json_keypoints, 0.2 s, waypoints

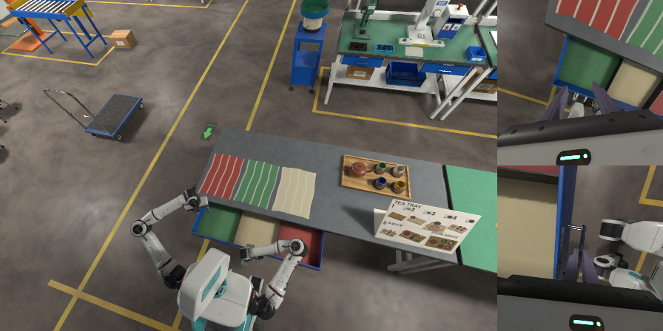R 284 -76 711, 9 0 -100, -100 1 -9, 10. L 429 252 966, 0 -1 -100, 48 -88 0, 60. Base. Camera 85 -253 2284, 48 21 -85, 27 -96 -8
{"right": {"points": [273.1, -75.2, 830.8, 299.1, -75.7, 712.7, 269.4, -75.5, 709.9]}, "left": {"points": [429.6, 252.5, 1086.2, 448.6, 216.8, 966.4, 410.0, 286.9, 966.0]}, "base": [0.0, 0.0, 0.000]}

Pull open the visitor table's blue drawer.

{"right": {"points": [268.0, -74.4, 830.1, 285.4, -75.1, 710.9, 265.4, -74.9, 709.7]}, "left": {"points": [429.5, 252.6, 1086.3, 448.6, 216.8, 966.4, 410.0, 286.9, 966.1]}, "base": [0.1, 0.0, 0.000]}
